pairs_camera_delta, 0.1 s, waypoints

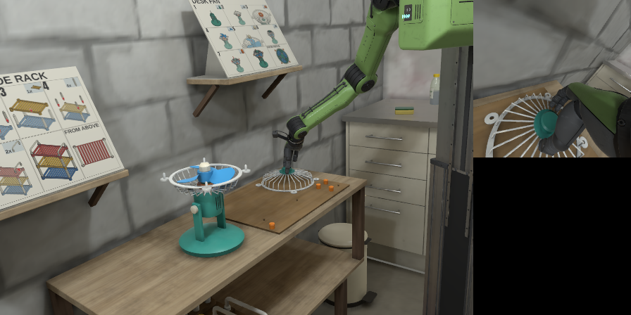R 207 41 1758, -9 95 30, 12 -28 95, 66, tips 15 6 124, 24 87 125, 7 87 125, -10 40 66. Base. Camera 613, -7 -96 -27

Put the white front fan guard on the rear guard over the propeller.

position x=+0 y=+0 z=+0 rotation rx=+0.6 ry=-0.6 rz=+0.2 grip=-28 thumb thumb_x=+0 thumb_y=+16 thumb_z=+0 index index_x=+0 index_y=-15 index_z=+0 middle middle_x=+0 middle_y=-13 middle_z=+0 ring ring_x=+0 ring_y=+0 ring_z=+0 | base forward=+0 left=+0 turn_left=+0.0
